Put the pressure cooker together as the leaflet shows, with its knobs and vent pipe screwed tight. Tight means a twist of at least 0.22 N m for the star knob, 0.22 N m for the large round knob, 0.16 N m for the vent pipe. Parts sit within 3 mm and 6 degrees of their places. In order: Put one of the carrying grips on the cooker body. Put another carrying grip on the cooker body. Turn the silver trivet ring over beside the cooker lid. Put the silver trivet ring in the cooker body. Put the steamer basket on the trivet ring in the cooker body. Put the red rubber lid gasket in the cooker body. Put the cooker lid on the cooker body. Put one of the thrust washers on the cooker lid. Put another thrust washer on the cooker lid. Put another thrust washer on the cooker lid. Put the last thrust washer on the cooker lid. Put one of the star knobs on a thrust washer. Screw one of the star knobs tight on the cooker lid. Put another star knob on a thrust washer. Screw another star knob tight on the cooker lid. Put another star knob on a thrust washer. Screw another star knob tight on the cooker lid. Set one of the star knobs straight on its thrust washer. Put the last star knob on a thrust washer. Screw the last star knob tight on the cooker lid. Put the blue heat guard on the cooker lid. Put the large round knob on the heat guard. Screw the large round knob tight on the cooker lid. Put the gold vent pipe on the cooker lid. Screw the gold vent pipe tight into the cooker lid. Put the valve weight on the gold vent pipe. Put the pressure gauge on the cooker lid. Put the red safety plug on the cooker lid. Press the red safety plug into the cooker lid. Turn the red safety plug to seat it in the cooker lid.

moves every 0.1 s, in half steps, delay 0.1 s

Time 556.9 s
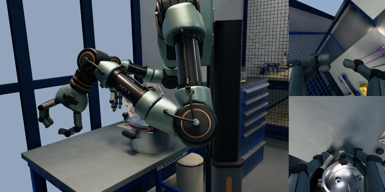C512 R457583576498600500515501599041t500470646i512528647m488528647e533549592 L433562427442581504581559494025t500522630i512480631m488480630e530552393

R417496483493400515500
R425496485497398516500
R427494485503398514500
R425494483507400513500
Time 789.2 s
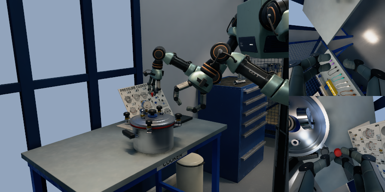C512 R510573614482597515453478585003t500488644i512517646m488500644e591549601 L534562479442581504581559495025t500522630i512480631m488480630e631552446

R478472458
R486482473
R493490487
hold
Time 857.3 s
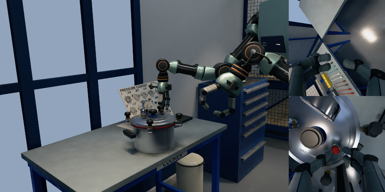C512 R523590586499600502540499592026t500478646i512521647m488521647e602543585 L554563462442581504581559495025t500522630i512480631m488480630e652552430

R504476500
R502484500
R502490500
hold
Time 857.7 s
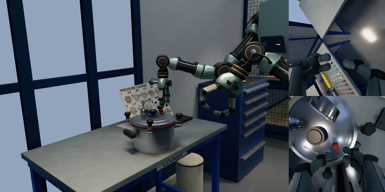C512 R523585586499600502540499592026t500478646i512521647m488521647e601543584 L555563462442581504581559495025t500522630i512480631m488480630e652552430

hold
R498508502
R496518504
R495524506
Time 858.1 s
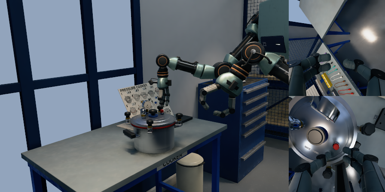C512 R523585586499600502540499592026t500478646i512521647m488521647e601542584 L555563462442581504581559495025t500522630i512480631m488480630e652552430

R498524504
R502522502
R504516500
R504508500
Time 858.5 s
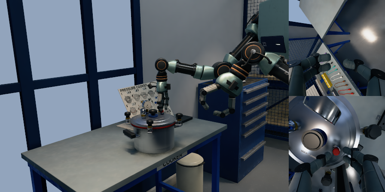C512 R522590586499600501540499592026t500478646i512521647m488521647e600542585 L554563462442581504581559495025t500522630i512480631m488480630e652552430

R502504502
hold
hold
hold
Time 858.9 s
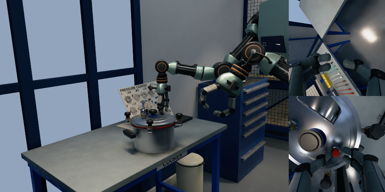C512 R522592586499600502540499592026t500478646i512521647m488521647e601542585 L555563462442581504581559495025t500522630i512480631m488480630e652552430

R502498498
R502498496
hold
hold
hold
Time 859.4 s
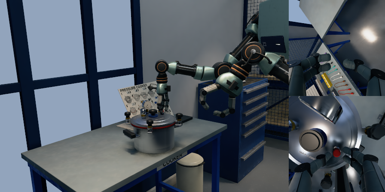C512 R522592586499600502540499592026t500478646i512521647m488521647e601542585 L555563462442581504581559495025t500522630i512480631m488480630e652552430

Rt500506500i500495500m500494500
hold
Rt500506500i500495500m500494500
Rt500504500i500495500m500495500
Rt500504499i500497499m500497499
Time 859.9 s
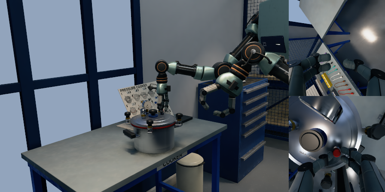C512 R522592586499600502540499592015t500484646i512516647m488515647e601542585 L555563462442581504581559495025t500522630i512480631m488480630e652552430

Rt500502500i500497500m500498500
hold
R504498502
hold
hold
hold
R502498500
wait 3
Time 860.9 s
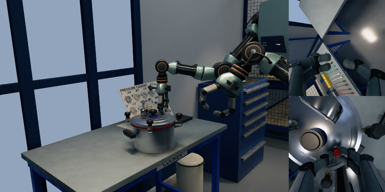C512 R522592586499600502540499592011t500485646i512514647m488513647e601542585 L555563462442581504581559495025t500522630i512480631m488480630e652552430

hold
hold
hold
hold
hold
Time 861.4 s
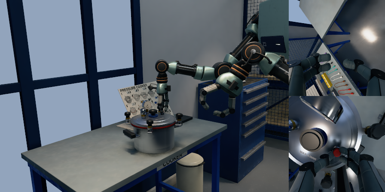C512 R522592586499600502540499592011t500485646i512514647m488513647e601542585 L555563462442581504581559495025t500522630i512480631m488480630e652552430

hold
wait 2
R502496500
R502492500
R502486500
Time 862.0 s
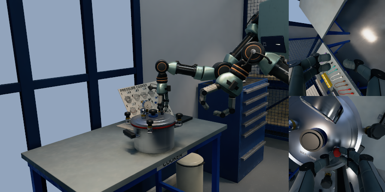C512 R522592586499600502540499592010t500486646i512514647m488513647e601542585 L555563462442581504581559495025t500522630i512480631m488480630e652552430

R502482500t500500499
R502480500t500501499i500498499
R504480500
R502482502
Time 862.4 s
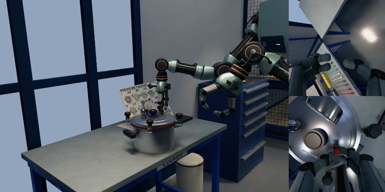C512 R522589586499600502540499592010t500486645i512513647m488513647e600542584 L555563462442581504581559495025t500522630i512480631m488480630e652552430

R502486502
hold
hold
hold
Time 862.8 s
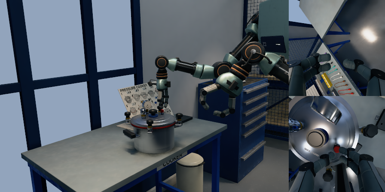C512 R522586586499600502540499592010t500486645i512513646m488513647e600542584 L555563462442581504581559495025t500522630i512480631m488480630e652552430

R502500500t500493500i500507500m500507500
R502502500
R504508500
R504516500
R504520500
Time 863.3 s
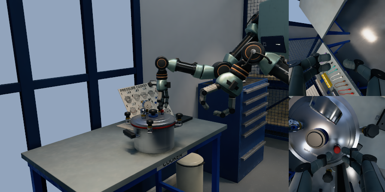C512 R522588586499600502540499592023t500479645i512519646m488519647e600542584 L555563462442581504581559495025t500522630i512480631m488480630e652552430

R502518502
R502514502
R502510502
hold
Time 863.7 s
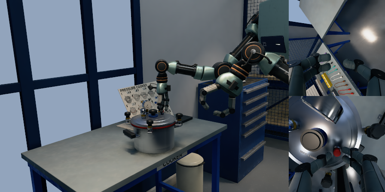C512 R522592586499600502540499592023t500479645i512520646m488520647e601542585 L555563462442581504581559495025t500522630i512480631m488480630e652552430

hold
hold
R504500500t500505500i500495500m500494499
hold
R504500500t500505500i500495500m500494500
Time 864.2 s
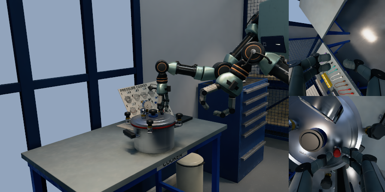C512 R522592586499600502540499592019t500481645i512518647m488517647e601543585 L555563462442581504581559495025t500522630i512480631m488480630e652552430

Rt500505500i500495500m500495500
Rt500505500i500495500m500495500
Rt500502499i500498499m500498499
R502500500t500506497i500495498m500495498
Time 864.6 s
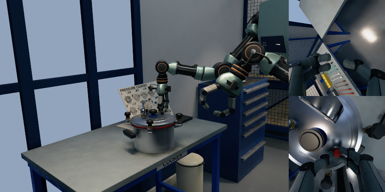C512 R522592586499600502540499592008t500486646i512513647m488511646e601543585 L555563462442581504581559495025t500522630i512480631m488480630e652552430

Rt500510495i500491496m500493497
Rt500511495i500490496m500493497
hold
Rt500508497i500491497
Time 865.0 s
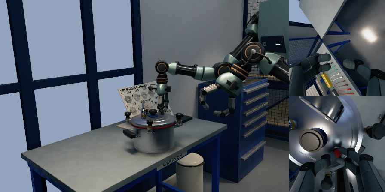C512 R522592586499600502540499592001t500490643i512512646m488505644e601543584 L555563462442581504581559495025t500522630i512480631m488480630e652552430

Rm500499500
hold
R506498505m500499500
R508496505t500507498
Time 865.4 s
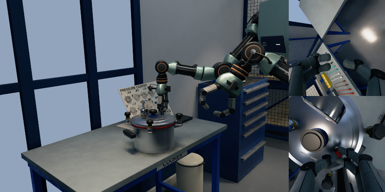C512 R521592585499600501539499592000t500492643i512511646m488504643e601542584 L554563462442581504581559495025t500522630i512480631m488480630e652552430

R508492505t500506498
R508490503m500499500
R506486503500500500500t500505498
R506484503t500504499i500494498m500501501
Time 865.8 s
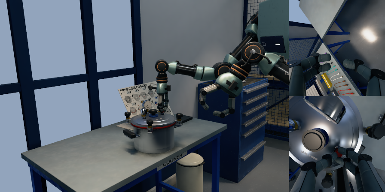C512 R522591585499600501539499592000t500493643i512510646m488503643e601543584 L554563462442581504581558495025t500522630i512480631m488480630e652552430

R506484503t500501500
R506480501t500499501i500499500m500503501
R506478501t500498501m500503501
R504480500t500497502i500501501m500504502
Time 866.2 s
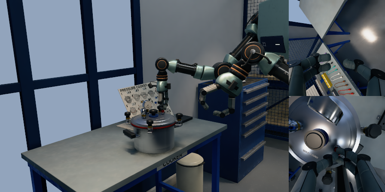C512 R522588586499600501539499592000t500495643i512506645m488504645e601543584 L554563462442581504581559495025t500522630i512480631m488480630e652552430

R502488500t500495503i500504502m500505502
Rt500495502
Rt500497501
hold
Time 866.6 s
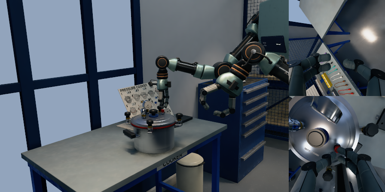C512 R522586585499600501539499592002t500490646i512509647m488509646e600542584 L555563462442581504581559495025t500522630i512480631m488480630e652552430

R502498502t500496500i500504500m500504500
R503498512t500495500i500505500m500505500
R504498520
R506500523m500503500
